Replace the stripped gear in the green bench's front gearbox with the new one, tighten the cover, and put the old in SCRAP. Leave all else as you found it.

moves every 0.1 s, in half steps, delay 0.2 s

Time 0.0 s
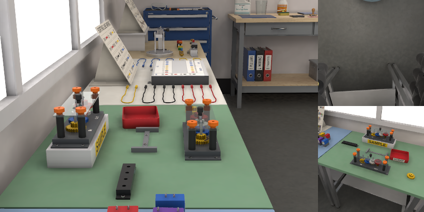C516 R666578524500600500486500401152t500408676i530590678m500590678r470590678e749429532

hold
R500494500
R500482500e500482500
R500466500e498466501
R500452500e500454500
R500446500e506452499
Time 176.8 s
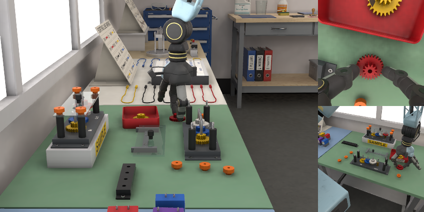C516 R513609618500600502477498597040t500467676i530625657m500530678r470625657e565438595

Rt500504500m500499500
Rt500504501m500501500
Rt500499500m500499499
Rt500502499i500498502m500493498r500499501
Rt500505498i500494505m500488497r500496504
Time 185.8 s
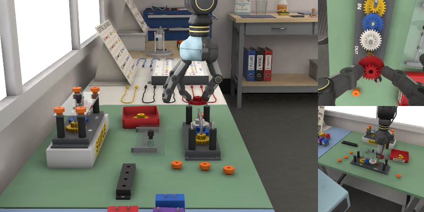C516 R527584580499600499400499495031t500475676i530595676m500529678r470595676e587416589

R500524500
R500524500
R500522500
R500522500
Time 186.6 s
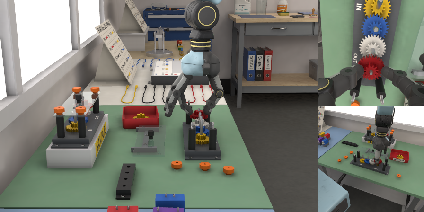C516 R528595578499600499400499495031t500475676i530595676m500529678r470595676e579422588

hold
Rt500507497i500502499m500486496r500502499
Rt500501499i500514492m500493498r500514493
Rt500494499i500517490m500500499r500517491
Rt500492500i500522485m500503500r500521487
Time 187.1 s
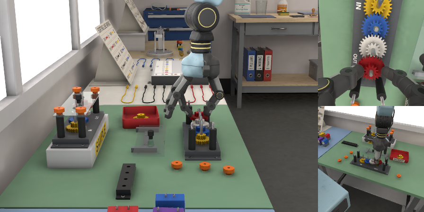C516 R528596578499600499400499495031t500475676i530596676m500529678r470596676e578422588

Rt500492500i500516489m500504500r500516489
Ri500512491r500511491
Rt500498500i500506495r500506494
Rr500505496
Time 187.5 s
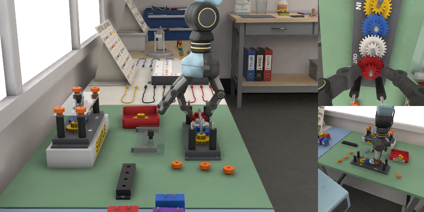C516 R528595578499600499400499495039t500468676i530618662m500530678r470618663e578422588

Ri500503497
hold
hold
R500480500t500503500i500503497m500497500
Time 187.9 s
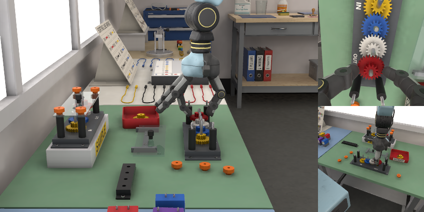C516 R528595578499600499400499495042t500466676i530621660m500532678r470623658e578422588

R499454498t500504500m500495500
R490426494500502500500t500504500
R477414488t500501500i500503497m500497499r500499501
R450420473501504497500t500505499i500501499m500493498r500496504
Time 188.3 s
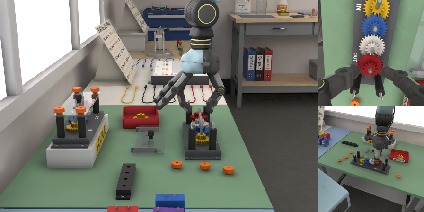C516 R528591578499600499400499495038t500468676i530622660m500530678r470625657e582419588

R428434458t500499500i500504497m500500501r500499500e500492484
R408456446499504498500t500502500i500503497m500497500r500499500e472512483
R400476444499506498500t500500501i500504496m500502501r500502498e454526482
R399492442e438536480
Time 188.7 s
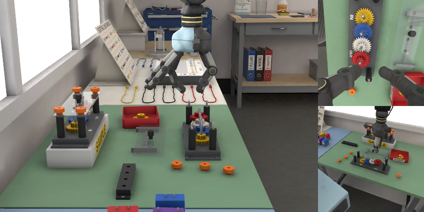C516 R519575573499600500400499498030t500471675i530621661m500524677r470622659e588413584

R403508442500504500500r500502499e433542478
R424542455e428550483
R450574473501502502500m500501500e429558487
R475594489501502502500e437558494
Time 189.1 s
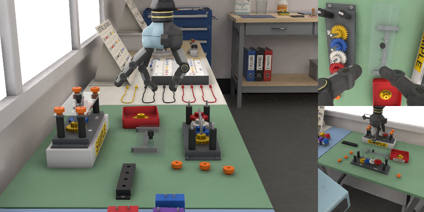C516 R498572561501600500400501501031t500471676i530624657m500526678r470625657e576420580

R494594497
R503576501
R503552501
R501526502
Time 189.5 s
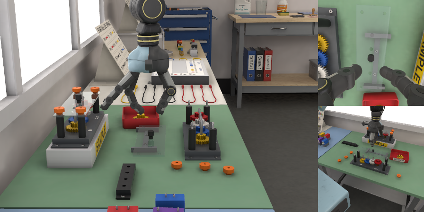C516 R491587557501600500400501503032t500471676i530625657m500526678r470625657e563432579

R503510501
hold
hold
R498512501
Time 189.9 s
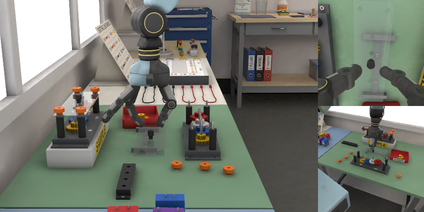C516 R492597557500600500400500502032t500471676i530625657m500526678r470625657e559436578

R498524501
R500530500
R502528499
R503522501
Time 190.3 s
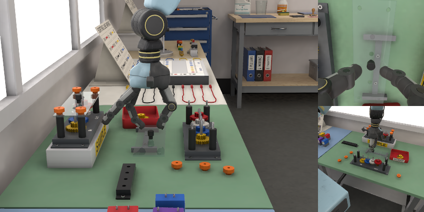C516 R491599557500600500400500502032t500471676i530625657m500526678r470625657e558438578

R500516500
R500510500
R500504500
hold
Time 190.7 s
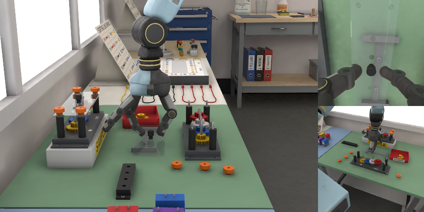C516 R492604557500600500400500502032t500471676i530625657m500526678r470625657e556440577

hold
Rt500504500m500497500
Rt500506500m500495500
hold
Rt500506500m500495500
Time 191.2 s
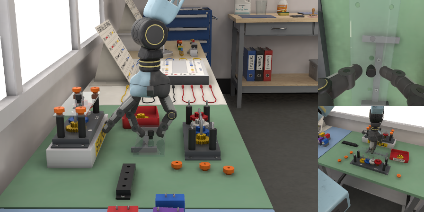C516 R492604557500600500400500502031t500472676i530625657m500526678r470625657e555441577

Rt500505500m500495500
Rt500505500m500495500
Rt500505500m500495500
Rt500503499m500497499
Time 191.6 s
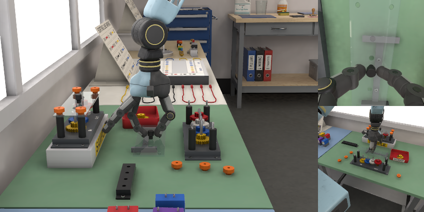C516 R492604557500600500400500502018t500479676i530625657m500520678r470625657e555441577

Rt500507497i500495504m500489496r500497503
Rt500512494i500493506m500481491r500493506
R500492500t500514494i500492506m500479490r500491508
R500476500t500514494i500492506m500478490r500492506
R501454502i500492506m500479491r500492506
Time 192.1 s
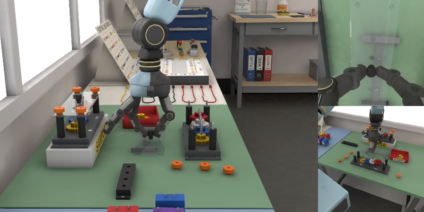C516 R492604557500600500400500502014t500481676i530622659m500518678r470624658e555441577

R501434502i500492505r500492506
R500414500i500492505r500492505
R499400498i500492505r500493504
R513400502i500492505r500496502e558444509
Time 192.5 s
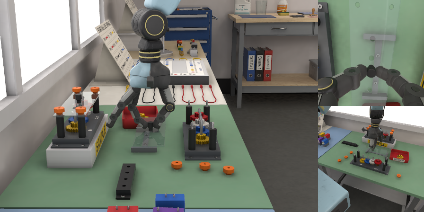C516 R492596558500600500400500502012t500482675i530611667m500517677r470612667e560435577

R533412507i500492504r500494503
R560436512i500491504r500493504
R586466514
R601492517500500500500i500496502r500495502
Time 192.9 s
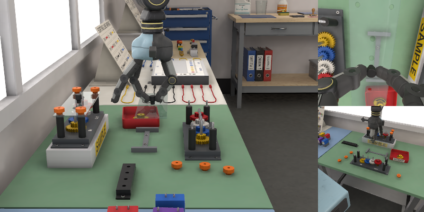C516 R493579558499600500400499502012t500482675i530603672m500517677r470605671e572423578

R607506518
R599516518
R587528516i500499501r500498501
R561538511500500500500
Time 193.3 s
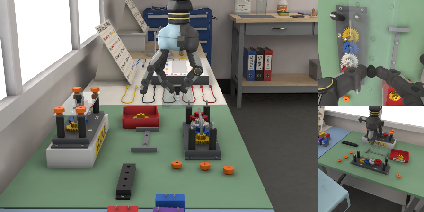C516 R514573561499600501400499502012t500482675i530595676m500517677r470597675e585413577

R532538507
R510528501
R503514501
hold
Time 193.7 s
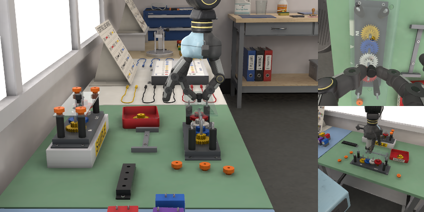C516 R527580564498600500400498502012t500482675i530594676m500517677r470595676e587412577

hold
hold
R500508500498500501500
R503516501
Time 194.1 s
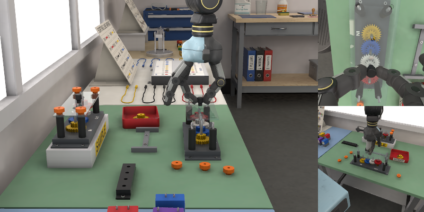C516 R528582564498600501400498502012t500482675i530594676m500517677r470595676e585413577

R501520502
R500516500
R500514500
R501514502
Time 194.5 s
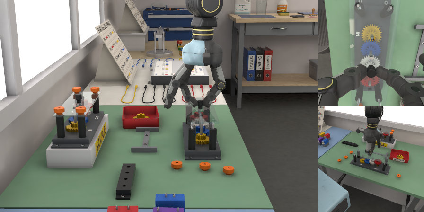C516 R528584564498600500400498502012t500482675i530594676m500517677r470595676e583414578

R501516502e489510504
R500514500e490510503
R500508500e494506501
Re499500498
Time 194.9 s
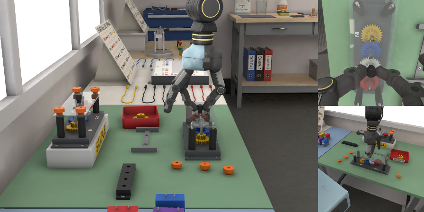C516 R528588564498600500400498502012t500482675i530594676m500517677r470595676e581416578

hold
hold
Rt500507498m500489496
Rt500500501m500499500
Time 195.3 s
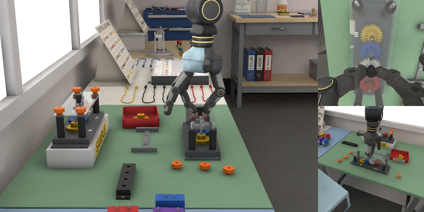C516 R528589564498600500400498502013t500481676i530594676m500517678r470595676e580417578

Rt500499500m500501500
hold
R500502500t500499499m500500499
Rm500501499
Rt500495500i500502499m500505500r500502499
Rt500491500i500515492m500509500r500515492
Ri500520489m500506500r500519489
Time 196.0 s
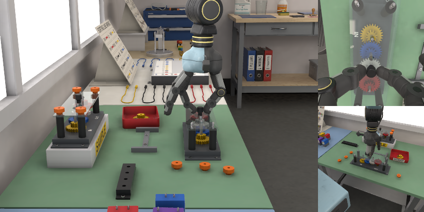C516 R528589564498600500400498502017t500479675i530594676m500520677r470595676e580417578

Rt500495500i500522486m500503500r500519488
Ri500516489r500516489
Ri500510492r500511491
Ri500506495r500507494
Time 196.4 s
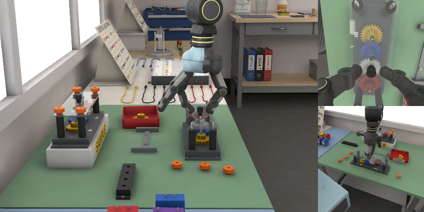C516 R528589564498600500400498502032t500471676i530616664m500526677r470615665e580417578

hold
Ri500502498r500502498
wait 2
R500482500
R503462496500498500500
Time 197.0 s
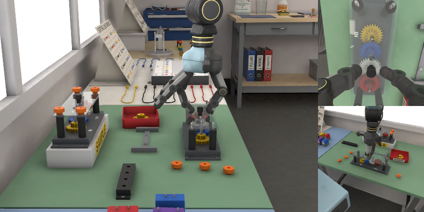C516 R528589564498600500400498502032t500471676i530624657m500526677r470624657e580417578

R505446481500488500500
R509446458500476500500
R514462430500460500500
R520480409500450500500
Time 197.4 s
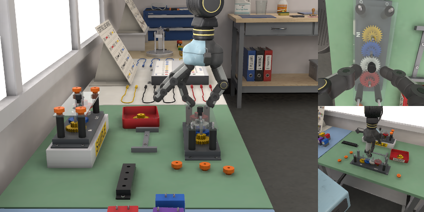C516 R528583562498600500400498499032t500471676i530624657m500526678r470624657e585413577

R523496398499440498500e491500480
R521502394501434497500e481506483
R523508398501430497500
R523514398499428498500
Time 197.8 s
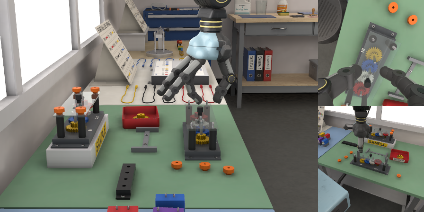C516 R532577545498600500406498465032t500471676i530624657m500526678r470624657e588410572

R521522399499428498500
R519532402500430500500
R518548410500434500500
R518562421500438500500
